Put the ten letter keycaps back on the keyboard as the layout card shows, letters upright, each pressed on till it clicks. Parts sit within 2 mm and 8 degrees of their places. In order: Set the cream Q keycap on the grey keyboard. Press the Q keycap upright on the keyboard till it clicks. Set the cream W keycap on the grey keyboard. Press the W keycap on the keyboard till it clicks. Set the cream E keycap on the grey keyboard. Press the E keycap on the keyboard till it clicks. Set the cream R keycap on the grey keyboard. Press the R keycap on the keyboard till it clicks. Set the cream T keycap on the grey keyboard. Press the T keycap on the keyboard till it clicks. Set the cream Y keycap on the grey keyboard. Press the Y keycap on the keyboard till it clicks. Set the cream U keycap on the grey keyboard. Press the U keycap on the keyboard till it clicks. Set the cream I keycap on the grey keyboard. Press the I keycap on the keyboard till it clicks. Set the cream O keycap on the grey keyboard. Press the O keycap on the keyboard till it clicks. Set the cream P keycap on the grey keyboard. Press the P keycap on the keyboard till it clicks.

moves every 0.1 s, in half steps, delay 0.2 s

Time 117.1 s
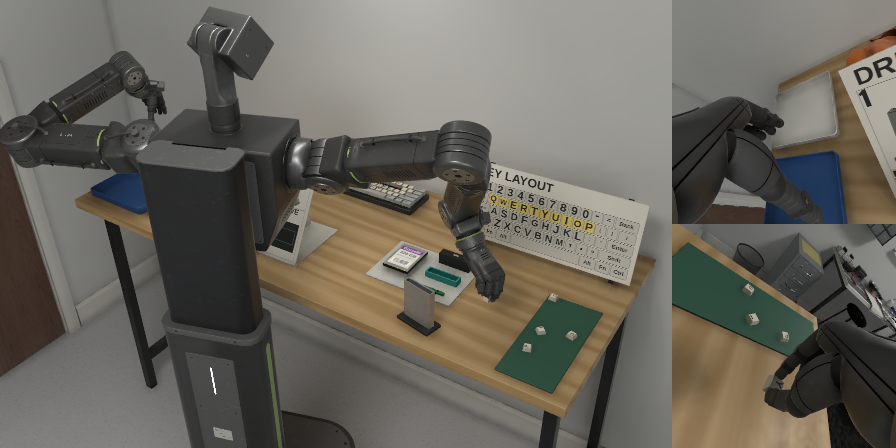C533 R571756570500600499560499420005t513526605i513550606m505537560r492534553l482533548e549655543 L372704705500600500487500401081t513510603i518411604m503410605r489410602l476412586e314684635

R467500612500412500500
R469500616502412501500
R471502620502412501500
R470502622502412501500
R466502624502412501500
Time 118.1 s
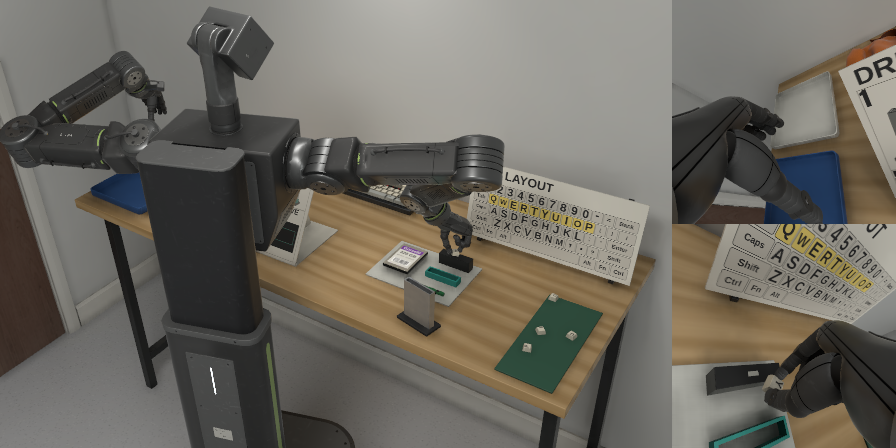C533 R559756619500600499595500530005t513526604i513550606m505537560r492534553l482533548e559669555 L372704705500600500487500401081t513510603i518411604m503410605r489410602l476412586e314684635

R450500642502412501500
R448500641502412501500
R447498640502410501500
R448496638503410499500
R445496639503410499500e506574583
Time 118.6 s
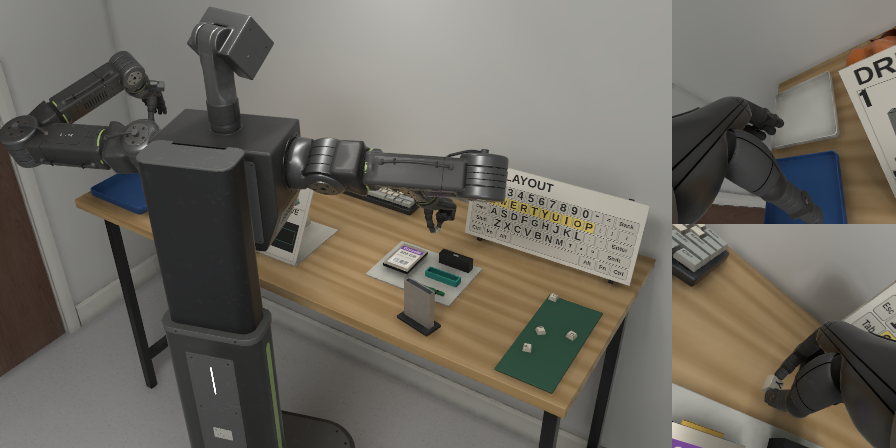C533 R550757645500600499564501577005t513526604i513550606m505537560r492534553l482533548e563683565 L372704706500600500487500401081t513510603i518411604m503410605r489410602l476412586e314684635

R442496639502412501500e502572592
R439496640503412502500
R438496639503412502500
R439496637503412502500
R440496635502412501500
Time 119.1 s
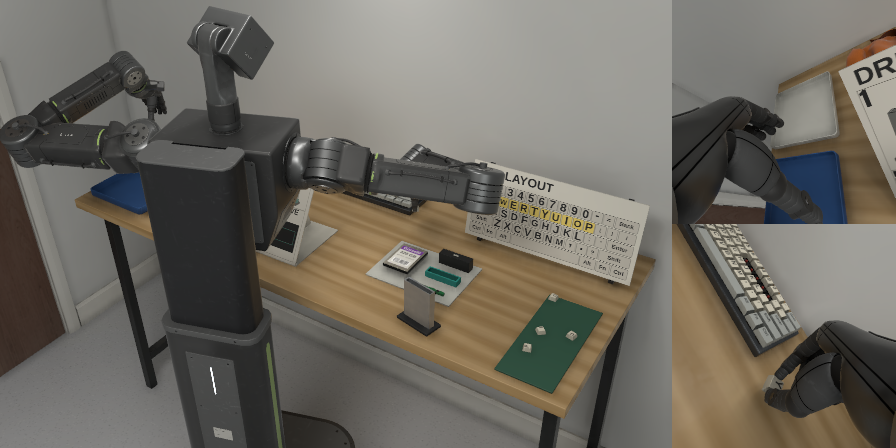C533 R540756669501600498516502599005t513526604i513550606m505537560r492534553l482533548e564695578 L372704706500600500487500401081t513510603i518411604m503410605r489410602l476412586e314684635

R438498634502412501500
R438498631502412501500
R437500629503414502500
R440504621503420502500
R446508604503432502500
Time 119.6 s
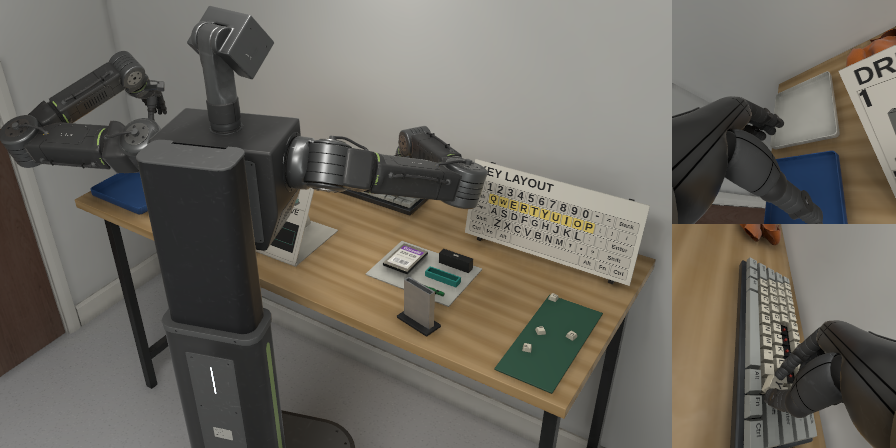C533 R529757695501600498459502591005t513526604i513550606m505537560r492534553l482533548e558704603 L372704706500600500487500401081t513510603i518411604m503410605r489410602l476412586e314684635

R455514583503446502500
R467518557502462501500
R480518535502476501500
R489514517
hold
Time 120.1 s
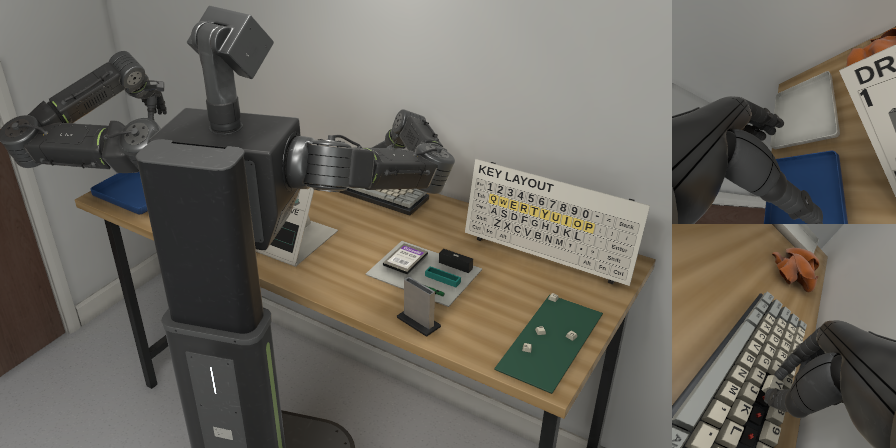C533 R519759715500600499423501564005t513526604i513550606m505537560r492534553l482533548e542708630 L372704706500600500487500401081t513510603i518411604m503410605r489410602l476412586e314684635

hold
hold
hold
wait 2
R502498497
hold
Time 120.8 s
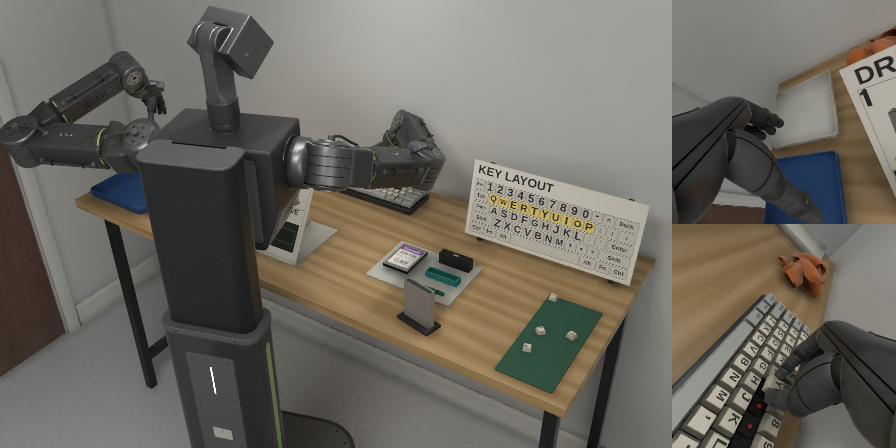C533 R518761717500600499421500561005t513526604i513550606m505537560r492534553l482533548e541709631 L372704706500600500487500401081t513510603i518411604m503410605r489410602l476412586e314684635

hold
R502498497
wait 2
R498504499
R498508499
R497510498
R498506499501502498500
hold
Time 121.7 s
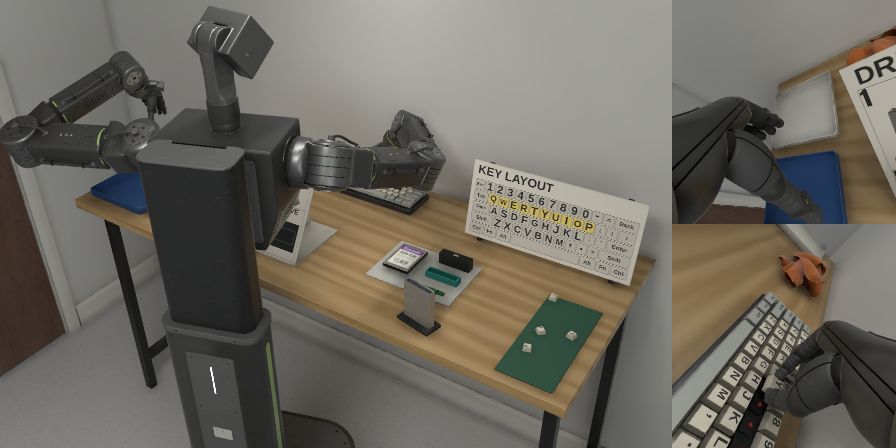C533 R518761717500600499421500561005t513526604i513550606m505537560r492534553l482533548e541709631 L372704706500600500487500401081t513510603i518411604m503410605r489410602l476412586e314684635

hold
hold
hold
Rt500501500i500499500
Rt500501500i500501500
Rt500499500
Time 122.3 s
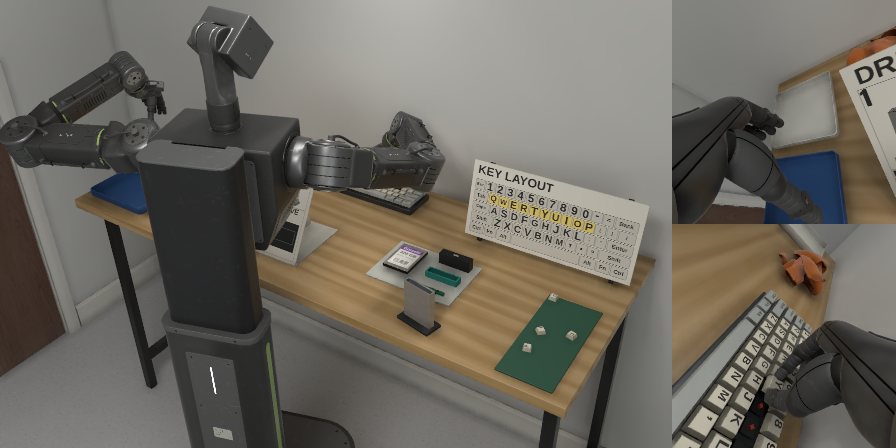C533 R518762717501600500421501562005t513526604i513550605m505537560r492534553l482533548e540709631 L372704706500600500487500401081t513510603i518411604m503410605r489410602l476412586e314684635

Rt500498500i500502500
R503494495497500498500t500498500i499503500
R508486491494500491500t500497500i499504500
R517482485488500485500t500495500i499510500m500500501r500500501l500500501
R522482481486500481500t500497500i499507500
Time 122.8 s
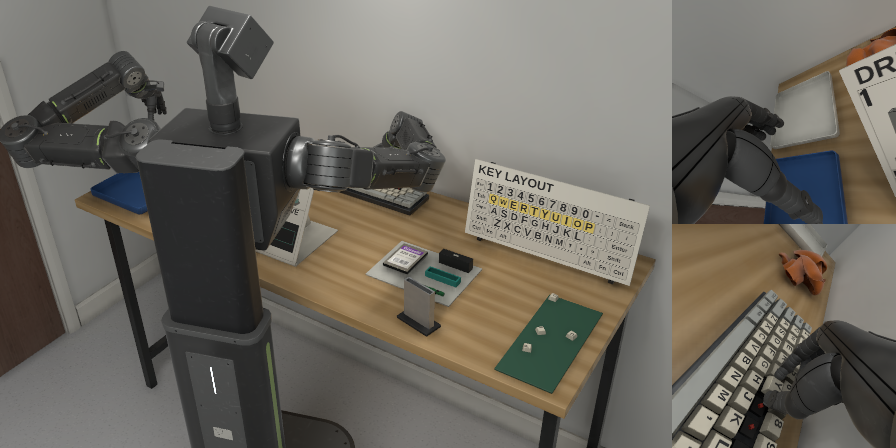C533 R518762717501600499421501562007t512524605i513550605m505537560r492534553l482533548e540709631 L372704706500600500487500401081t513510603i518411604m503410605r489410602l476412586e314684635

R521488483487500484500i500504500m500500502r500500502l500500501
Rm500500501l500500501
R507496493496500495500l500500501
hold
hold
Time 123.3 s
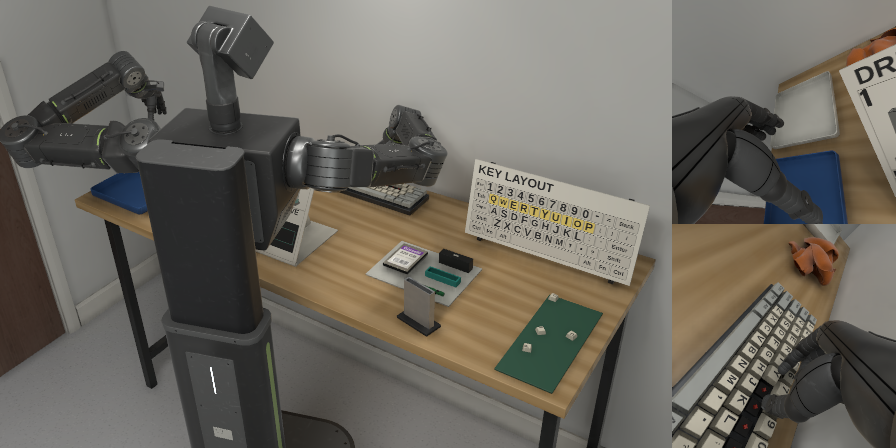C533 R521759714510599492422513561015t512520605i513559605m505536562r492534555l482533549e542706632 L372704706500600500487500401081t513510603i518411604m503410605r489410602l476412586e314684635

hold
R501504498
R503510499
R504518498
R502522497
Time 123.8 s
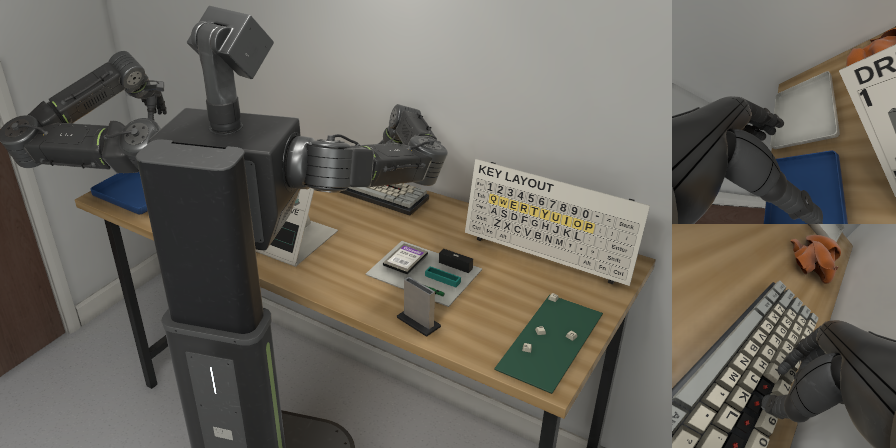C533 R522760714511599491422514561015t512520605i513559605m505536562r492534555l482533550e542706632 L372704706500600500487500401081t513510603i518411604m503410605r489410602l476412586e314684635

R501518496
hold
R502512497i500502501
R502512497
Ri500503501
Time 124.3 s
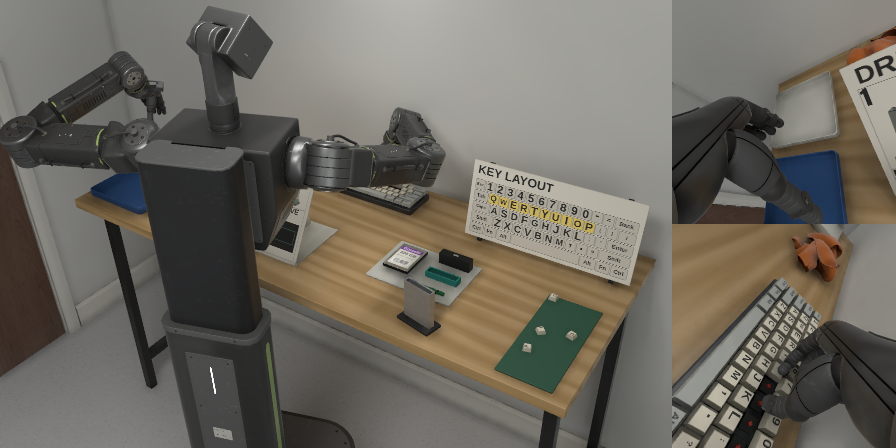C533 R522762714511599492422513561014t512520605i513557605m505536562r492534555l482533550e541707632 L372704705500600500487500401081t513510603i518411604m503410605r489410602l476412586e314684635

hold
R503510495i500504501
R503498495502500504500
R505486492508500510500i500505502e518498480
R512476479513508516500e537500458
R517470459515518517500
R529470430513536513500i500499499
